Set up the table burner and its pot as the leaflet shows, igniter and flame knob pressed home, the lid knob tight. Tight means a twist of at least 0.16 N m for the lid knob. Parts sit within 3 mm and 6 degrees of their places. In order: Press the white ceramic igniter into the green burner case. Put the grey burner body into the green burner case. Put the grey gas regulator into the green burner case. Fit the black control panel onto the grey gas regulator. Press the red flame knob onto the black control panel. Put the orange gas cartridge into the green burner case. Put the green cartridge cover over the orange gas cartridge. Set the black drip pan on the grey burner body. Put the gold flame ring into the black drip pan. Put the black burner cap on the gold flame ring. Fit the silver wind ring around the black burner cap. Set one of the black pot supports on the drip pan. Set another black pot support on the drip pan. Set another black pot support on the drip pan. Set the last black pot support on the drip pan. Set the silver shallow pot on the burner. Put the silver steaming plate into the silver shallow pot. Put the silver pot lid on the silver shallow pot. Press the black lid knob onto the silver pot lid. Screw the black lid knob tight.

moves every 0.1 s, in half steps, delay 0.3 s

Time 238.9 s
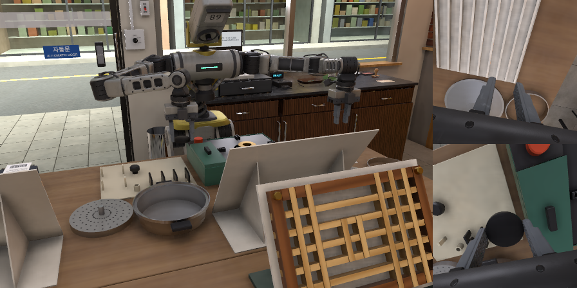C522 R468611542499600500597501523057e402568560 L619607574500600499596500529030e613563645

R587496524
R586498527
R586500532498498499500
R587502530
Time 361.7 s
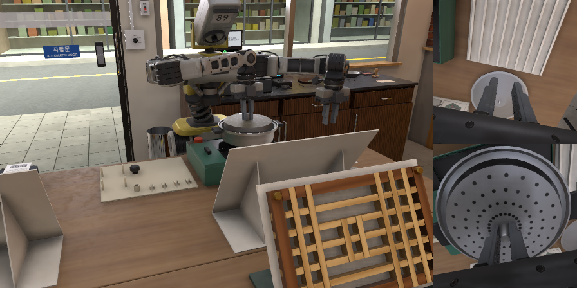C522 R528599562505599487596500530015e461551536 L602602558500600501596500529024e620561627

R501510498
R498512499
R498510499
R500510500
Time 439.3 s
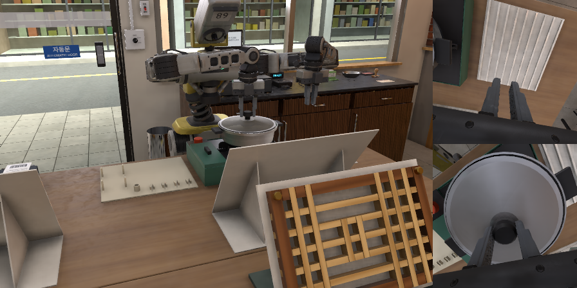C522 R527595562501600500600499500035e460546536 L589589578500600500596500529016e621555639

R501508498500502500500
R501512498
hold
R501508498502502501516
hold
R500506500500500500500
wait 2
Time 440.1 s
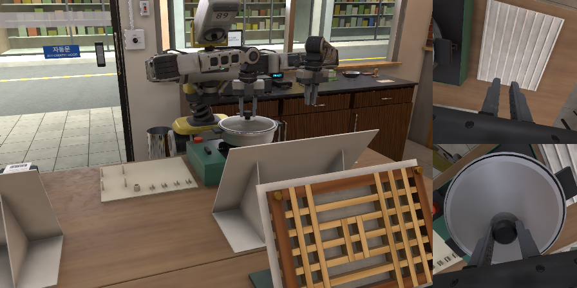C522 R528595562501600500600499499035e460546536 L589589578500600500596500529016e621555639

hold
hold
hold
R502490501
R502476501
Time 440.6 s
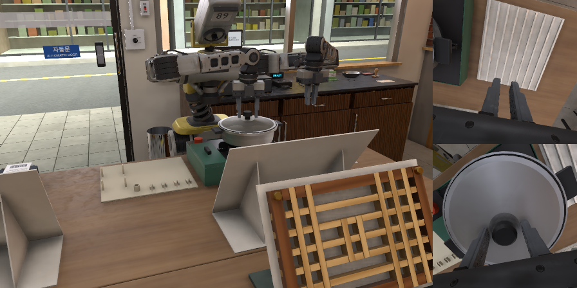C522 R528596562501600500600499499051e460547536 L589589578500600500596500529016e621555639

R502462501
R498454499
R486456498
R470466495500498500500
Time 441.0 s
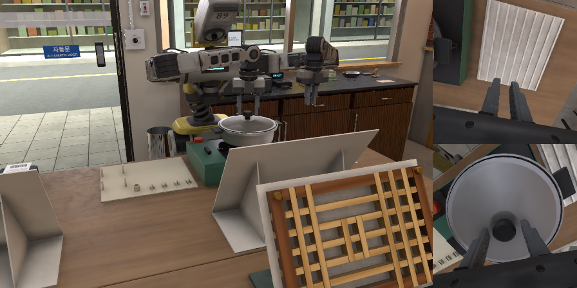C522 R528593562500600500600500499051e460545536 L589589578500600500596500529016e621555639

R451482490
R440494485500496500500
R433500485
R431502486499496502500
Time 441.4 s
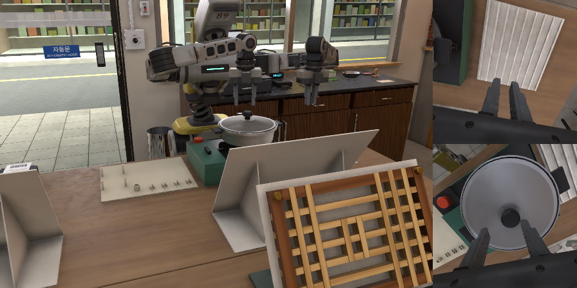C522 R523584561501600500600499500051e457541537 L589589578500600500596500529016e621555639

R429504486499494502500
R429504486
R432500484502496501500
R434498483502496501500
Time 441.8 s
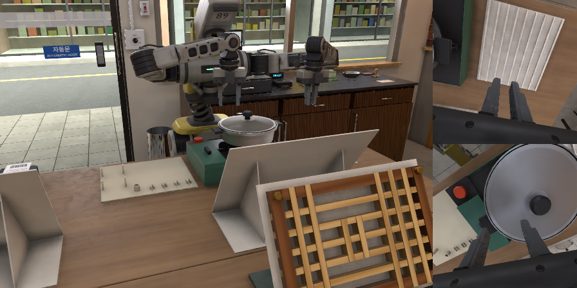C522 R508584558500600499600500503051e443542534 L589589578500600500596500529016e621555639

R432500484499496502500
R429504486499496502500e425508518
R430504484499496502500
R430502484500496500500
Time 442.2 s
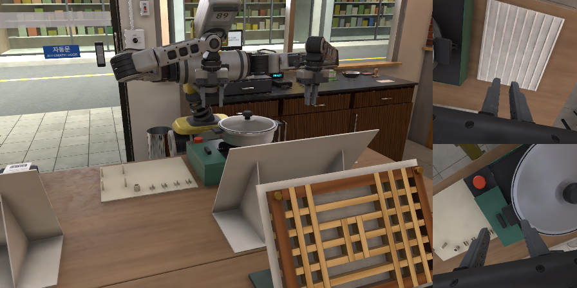C522 R493584554501600500600499506051e427545535 L589589578500600500596500529016e621555639

R430500484502496501500
R431500486501496503500
R441500487499496502500
R455500490
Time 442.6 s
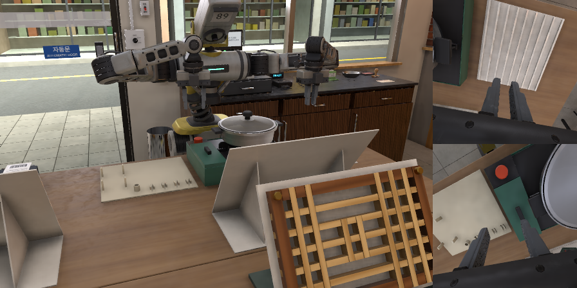C522 R480585551501600500600499509051e411548540 L589589578500600500596500529016e621555639

R469500492500498500500
R481498494
hold
R498500499
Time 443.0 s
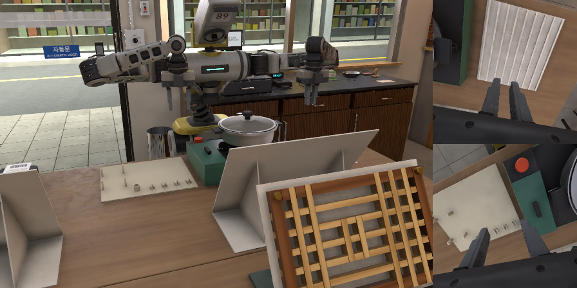C522 R466585548500600500599500512051e398551547 L589589578500600500596500529016e621555639

hold
hold
hold
hold
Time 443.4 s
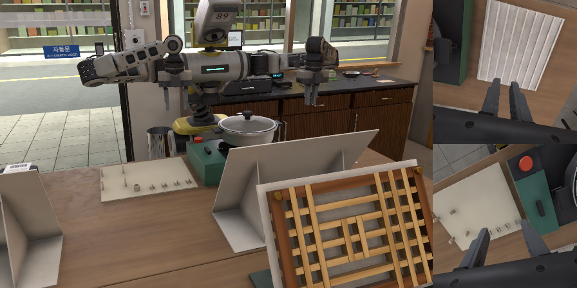C522 R464584548500600500599500512051e395552548 L589589578500600500596500529016e621555639

hold
hold
hold
hold
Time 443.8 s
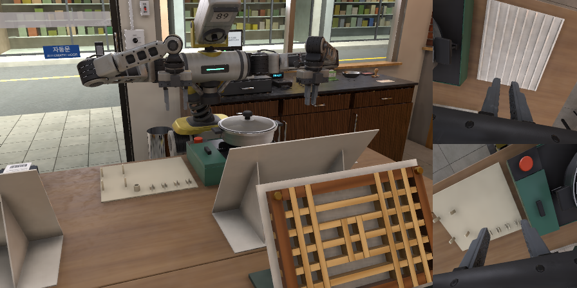C522 R464585548500600500599500512051e395552548 L589589578500600500596500529016e621555639

hold
hold
hold
hold
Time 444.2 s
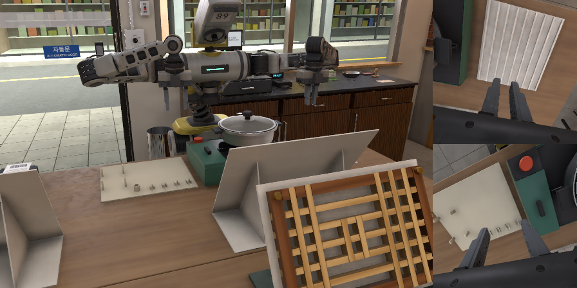C522 R464585548500600500599500512051e395552548 L589589578500600500596500529016e621555639

done
